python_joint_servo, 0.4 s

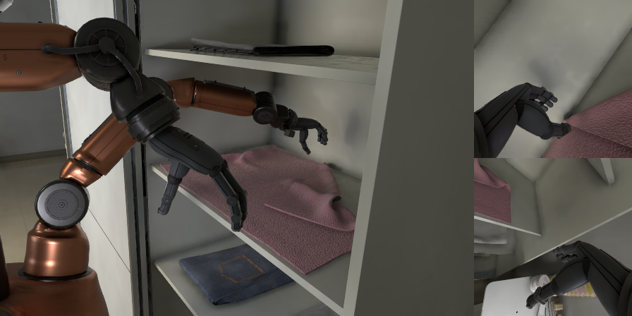R joints -25 3 2 95 -37 60 33, 447 -118 1162, 0 0 -100, 100 0 0, 81, tips 13 -10 103, 18 89 104, 3 90 105, -11 90 102. L joints 30 27 4 66 -52 18 33, 607 570 1077, 36 27 -89, -75 -48 -45, 44, tips 12 -11 104, 18 -67 105, 3 -67 105, -11 -68 102. Torso joints 11. Camera 567 -532 1373, -17 94 -30, 98 19 3
right.servo_j([-0.435, 0.045, 0.043, 1.662, -0.649, 1.040, 0.583])
right.gripper.move(0.081)
right.move_thumb(0.013, -0.010, 0.103)
right.move_index(0.018, 0.089, 0.104)
right.move_middle(0.003, 0.090, 0.105)
right.move_ring(-0.011, 0.090, 0.102)
left.servo_j([0.522, 0.467, 0.070, 1.156, -0.901, 0.310, 0.581])
left.gripper.move(0.044)
left.move_thumb(0.012, -0.011, 0.104)
left.move_index(0.018, -0.067, 0.105)
left.move_middle(0.003, -0.067, 0.105)
left.move_ring(-0.011, -0.068, 0.102)
torso.move(0.011)

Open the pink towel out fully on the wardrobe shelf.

left.servo_j([0.898, 0.350, 0.578, 1.414, -0.565, 0.278, 0.061])
left.move_middle(0.003, -0.068, 0.105)
